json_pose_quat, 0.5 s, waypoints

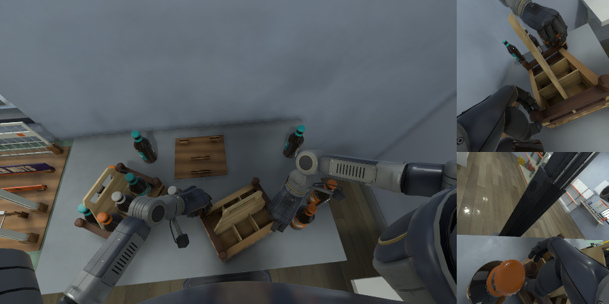R 253 -198 110, 0 1 -100, -77 64 1, 39, tips 15 20 124, 24 73 126, 6 74 125, -10 40 66, -21 39 60. L 307 65 110, 0 0 -100, -53 85 0, 19, tips 15 -28 125, 24 -62 126, 6 -62 125, -10 -43 56, -22 -42 51. Base. Head -6 60. Camera 98 -8 854, 49 -5 -87, -10 -99 0
{"right": {"position": [0.253, -0.198, 0.110], "rotation": [0.002, -0.424, 0.906, 0.005], "gripper": 0.039, "thumb": [0.015, 0.020, 0.124], "index": [0.024, 0.073, 0.126], "middle": [0.006, 0.074, 0.125], "ring": [-0.010, 0.040, 0.066], "little": [-0.021, 0.039, 0.060]}, "left": {"position": [0.307, 0.065, 0.110], "rotation": [0.001, 0.274, -0.962, 0.001], "gripper": 0.019, "thumb": [0.015, -0.028, 0.125], "index": [0.024, -0.062, 0.126], "middle": [0.006, -0.062, 0.125], "ring": [-0.010, -0.043, 0.056], "little": [-0.022, -0.042, 0.051]}, "base": [0.000, 0.000, 0.000], "head": [-0.100, 1.050]}

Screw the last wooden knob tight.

{"right": {"position": [0.253, -0.197, 0.110], "rotation": [0.001, -0.639, 0.770, 0.005], "ring": [-0.010, 0.040, 0.065]}, "left": {"position": [0.307, 0.066, 0.110], "gripper": 0.004, "thumb": [0.017, -0.039, 0.122], "index": [0.022, -0.052, 0.122], "middle": [0.006, -0.059, 0.124], "ring": [-0.011, -0.042, 0.056], "little": [-0.021, -0.041, 0.052]}, "head": [-0.102, 1.049]}
